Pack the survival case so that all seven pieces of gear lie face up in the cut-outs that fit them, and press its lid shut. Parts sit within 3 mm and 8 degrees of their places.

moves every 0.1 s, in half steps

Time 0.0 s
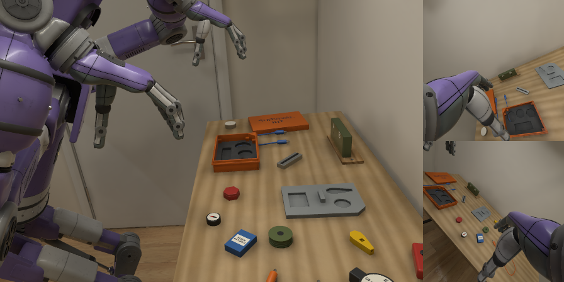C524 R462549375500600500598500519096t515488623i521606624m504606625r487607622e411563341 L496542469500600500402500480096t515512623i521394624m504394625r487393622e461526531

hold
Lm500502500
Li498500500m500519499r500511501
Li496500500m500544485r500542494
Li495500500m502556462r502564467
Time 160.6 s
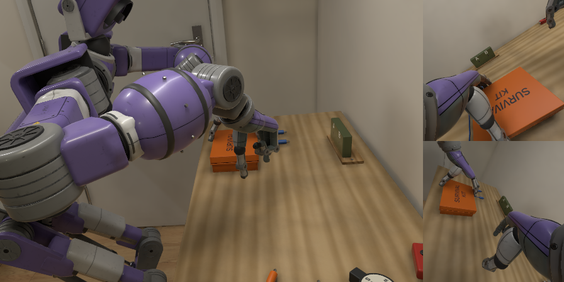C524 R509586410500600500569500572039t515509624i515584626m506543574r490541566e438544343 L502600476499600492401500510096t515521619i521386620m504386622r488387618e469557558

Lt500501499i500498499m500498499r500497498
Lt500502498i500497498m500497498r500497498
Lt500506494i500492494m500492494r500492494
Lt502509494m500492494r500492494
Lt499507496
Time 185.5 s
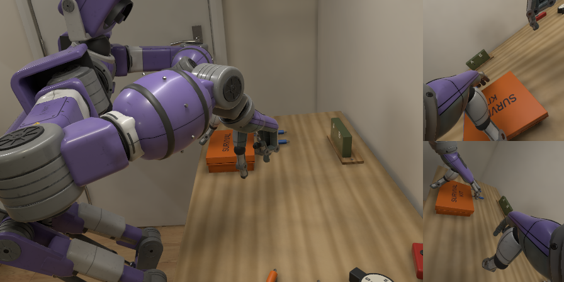C524 R509586410500600500569500572039t515509624i515584626m506543574r490541566e438545343 L499600468500600500401500511096t516532612i521376612m504376614r488376610e476555547

hold
L499498498i500501501
hold
hold
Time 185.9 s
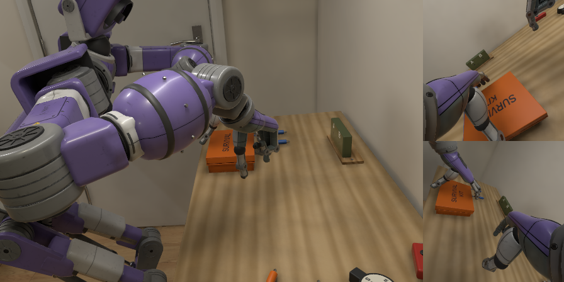C524 R509586410500600500569500572039t515509624i515584626m506543574r490541566e438545343 L499600468500600500401500511096t515531612i521376612m504376613r488376610e476555547

L500496500
L501490502
L501482502
L498472501
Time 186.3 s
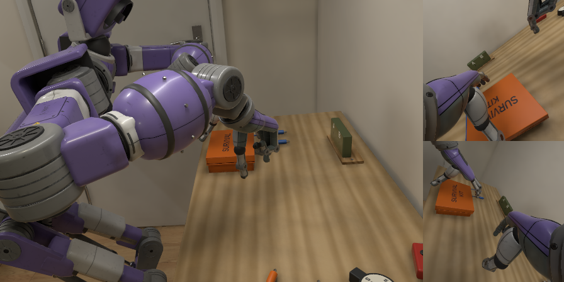C524 R509586410500600500569500572039t515509624i515584626m506543574r490541566e438545343 L499598468500600500401500511096t515531612i521377613m504376613r488376610e476554547

L498464501
L501462502e503472501
L500466513500502500500
L498468528500504500500
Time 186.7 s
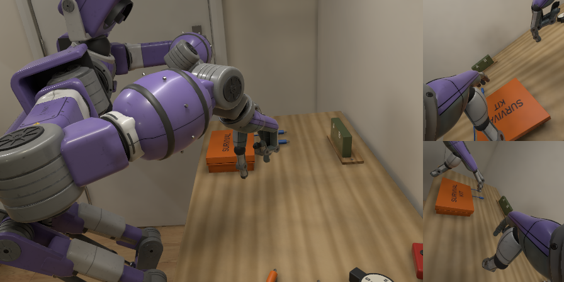C524 R509586410500600500569500572039t515509624i515584626m506543574r490541566e438545343 L498589470500600500401500512096t515531612i521377613m504376613r488376610e476549548

L498474549500506500500
L497478570500510500500
L494482581500512500500
L492484582500512500500e430488585
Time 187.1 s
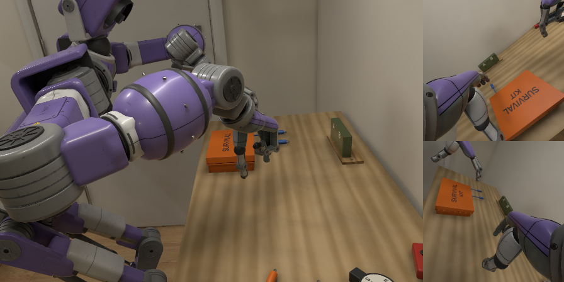C524 R509586410500600500569500572039t515509624i515584626m506543574r490541566e438545343 L498584486501600500402501519096t515531612i521377613m504376613r488376610e467547563

L493484580501512502500
L494486581501512502500
L495486583500514500500
L494486581500514500500
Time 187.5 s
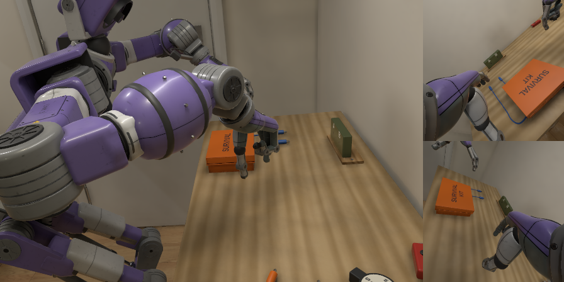C524 R509586410500600500569500572039t515509624i515584626m506543574r490541566e438544343 L496581503501600500404501529096t515531612i521377613m504376613r488376610e449545579

L495486583500512500500
L495486585500512500500
L495486579501512502500
L497486570501510502500
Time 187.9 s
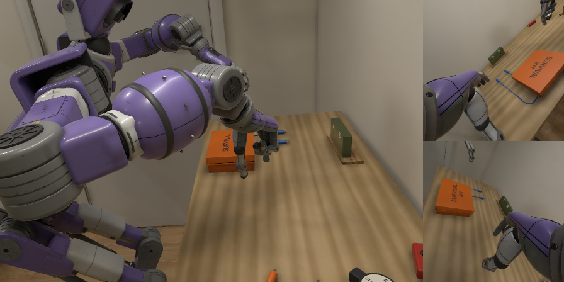C524 R509586410500600500569500572039t515509624i515584626m506543574r490541566e438544343 L495578521500600500407500538096t515531612i521377613m504376613r488376610e430545589

L497490551500508500500
L498494528
L498498513
hold
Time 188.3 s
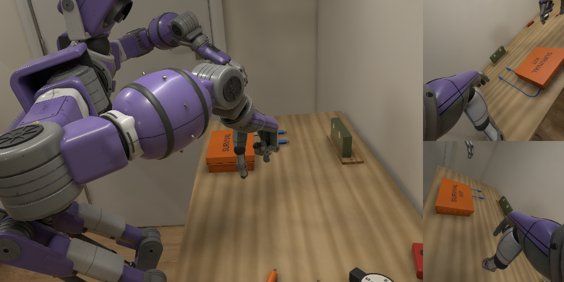C524 R509586410500600500569500572039t515509624i515584626m506543574r490541566e438544343 L495577527500600500408500540096t515531612i521377613m504376613r488376610e423544591

hold
hold
hold
hold
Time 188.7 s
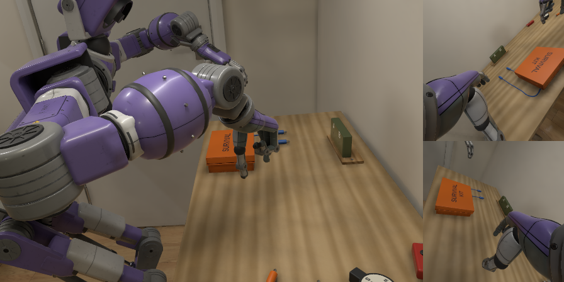C524 R509586410500600500569500572039t515509624i515584626m506543574r490541566e438544343 L495577527500600500408500540096t515531612i521377613m504376613r488376610e423544591

hold
hold
hold
hold
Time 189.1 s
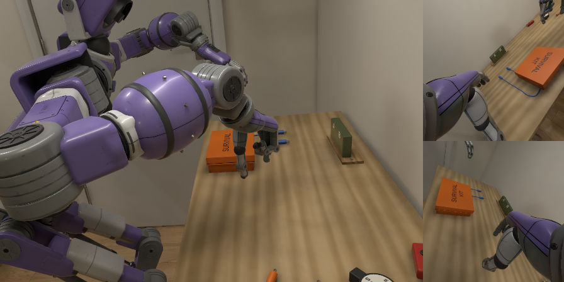C524 R509586410500600500569500572039t515509624i515584626m506543574r490541566e438544343 L495577527500600500408500540096t515531612i521377613m504376613r488376610e423544591

done
